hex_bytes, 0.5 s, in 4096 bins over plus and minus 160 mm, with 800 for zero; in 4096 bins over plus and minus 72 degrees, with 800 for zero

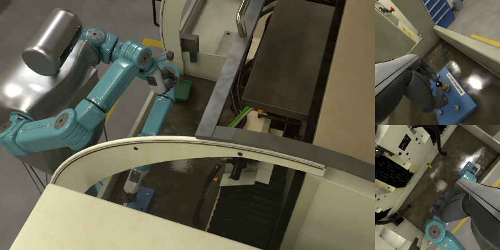R -47 1195 1109, 48 50 72, -6 84 -54, 0, tips 15 48 122, 23 49 125, 8 49 124. L -195 1617 912, 1 100 1, 38 -1 93, 8, tips 18 -30 107, 18 -63 108, 7 -43 66. Base. Camera 1666, 0 79 61, 100 0 0

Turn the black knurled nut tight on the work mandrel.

800800800800800800FF8800800800800800800800800800804818803800801245EA1800800800800800800800803849800800800
